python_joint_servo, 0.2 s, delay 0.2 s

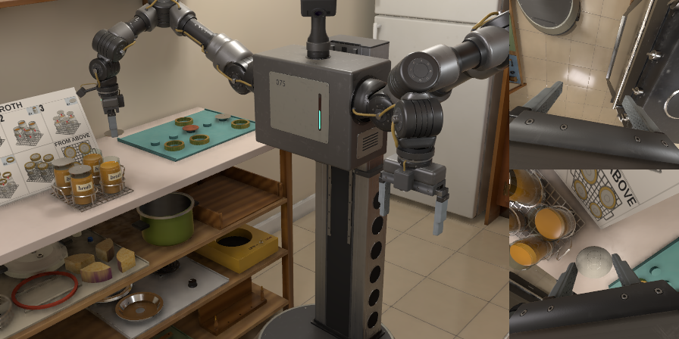R joints -7 121 -12 106 -63 24 -42, 351 -615 151, -1 0 -100, -46 -89 1, 64. L joints -10 125 11 117 -72 30 128, 375 510 228, 0 0 -100, 0 100 0, 110. Torso joints 690. Base. Camera 1329 1071 801, -63 -67 -39, -71 70 -4
right.servo_j([-0.130, 2.104, -0.204, 1.844, -1.096, 0.417, -0.739])
right.gripper.move(0.064)
left.servo_j([-0.170, 2.190, 0.186, 2.036, -1.250, 0.526, 2.237])
left.gripper.move(0.110)
torso.move(0.690)
base.move(0.000, 0.000, 0.000)

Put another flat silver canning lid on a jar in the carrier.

right.servo_j([-0.299, 2.149, -0.060, 1.768, -1.061, 0.460, -0.704])
right.gripper.move(0.062)
left.servo_j([-0.168, 2.190, 0.186, 2.037, -1.251, 0.527, 2.237])
